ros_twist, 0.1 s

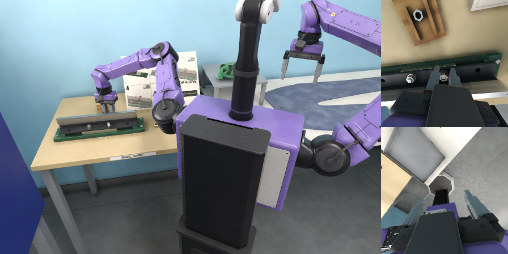R 336 -125 1169, 0 0 -100, 0 -100 0, 94. L 252 696 865, 0 0 -100, 29 -96 0, 25. Base. Camera -576 -134 1527, 75 35 -56, 42 -91 -1

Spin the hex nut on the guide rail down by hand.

right_twist: {linear: {x: 0.000, y: 0.000, z: 0.000}, angular: {x: 0.00, y: 0.00, z: 0.00}}
right_gripper: {position: 0.094}
left_twist: {linear: {x: 0.017, y: 0.058, z: -0.016}, angular: {x: 0.01, y: 0.00, z: 1.19}}
left_gripper: {position: 0.000}
cmd_vel: {linear: {x: 0.000, y: 0.000}, angular: {z: 0.00}}
